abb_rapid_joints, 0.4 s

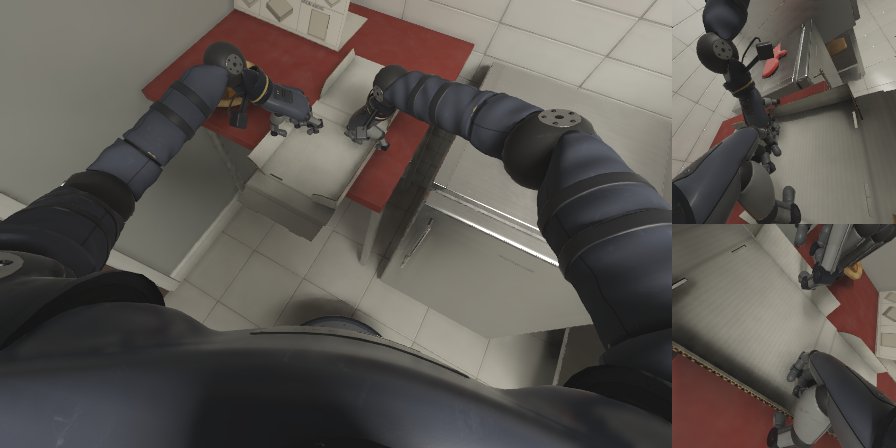R joints 71 -1 -104 42 86 -49 -23, 616 15 867, 0 -37 -93, 40 85 -34, 26, tips 16 17 107, 17 73 105, 6 44 74, -10 40 66, -21 39 60. L joints 37 35 -36 81 74 -71 -56, 564 189 933, 9 2 -100, -26 97 -1, 28, tips 16 -17 107, 16 -77 109, 6 -43 75, -10 -40 67, -22 -39 59. Torso joints 810. Base. Head 11 66. Camera 100 8 1499, 41 8 -91, 18 -98 0
T_ROB_R: MoveAbsJ [71.5,-1.3,-103.7,41.7,86.1,-48.9,-23.0], vmax, fine, tool0;
T_ROB_R: g_MoveTo 26.5;
T_ROB_R: Set_thumb [16.0,17.0,106.5];
T_ROB_R: Set_index [16.9,73.2,104.8];
T_ROB_R: Set_middle [6.1,43.8,74.1];
T_ROB_R: Set_ring [-9.6,40.2,65.9];
T_ROB_R: Set_little [-21.5,39.2,59.8];
T_ROB_L: MoveAbsJ [37.5,34.6,-36.2,81.4,74.1,-71.0,-56.0], vmax, fine, tool0;
T_ROB_L: g_MoveTo 28.3;
T_ROB_L: Set_thumb [16.1,-16.9,107.0];
T_ROB_L: Set_index [16.1,-77.4,108.8];
T_ROB_L: Set_middle [6.1,-43.0,75.2];
T_ROB_L: Set_ring [-9.7,-40.4,66.5];
T_ROB_L: Set_little [-21.6,-39.3,59.4];
Set_torso [810.0];
Set_base [0.0,0.0,0.0];
Set_head [10.6,65.9];

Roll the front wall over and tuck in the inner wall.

T_ROB_R: MoveAbsJ [69.0,-6.2,-103.7,32.0,87.5,-50.8,-27.9], vmax, fine, tool0;
T_ROB_R: g_MoveTo 39.4;
T_ROB_R: Set_thumb [15.9,16.9,105.6];
T_ROB_R: Set_index [12.9,100.7,108.6];
T_ROB_R: Set_middle [6.1,43.8,74.2];
T_ROB_R: Set_ring [-9.7,40.3,65.5];
T_ROB_R: Set_little [-21.0,39.3,59.1];
T_ROB_L: g_MoveTo 96.0;
T_ROB_L: Set_thumb [15.7,10.3,123.4];
T_ROB_L: Set_index [23.1,-104.7,124.3];
T_ROB_L: Set_middle [5.8,-101.1,125.3];
T_ROB_L: Set_ring [-9.7,-40.7,66.8];
T_ROB_L: Set_little [-21.4,-39.3,59.3];
Set_torso [808.7];
